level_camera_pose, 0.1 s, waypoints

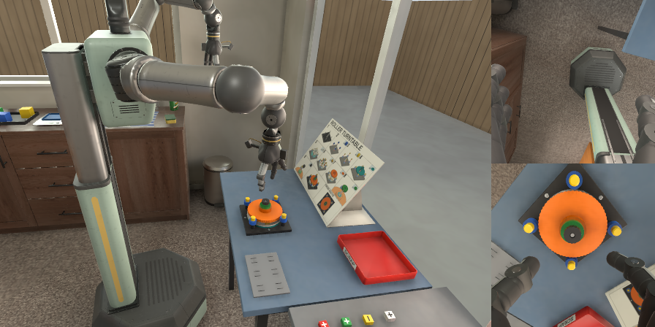R 95 526 835, 0 100 0, 49 1 87, 69, tips 0 -44 145, 23 102 129, 0 42 147, -23 100 131. L -138 280 1366, 0 100 0, 34 0 -94, 126, tips 0 76 145, 23 -74 147, 0 -74 147, -23 -74 147. Base. Camera 696, 2 48 88, 100 -4 0
R524632459500600500549501587069t500500500i500500500m500500500r500500500 L465570592500600500534500406126t500500500i500500500m500500500r500500500 B500500500

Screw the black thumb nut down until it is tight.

done
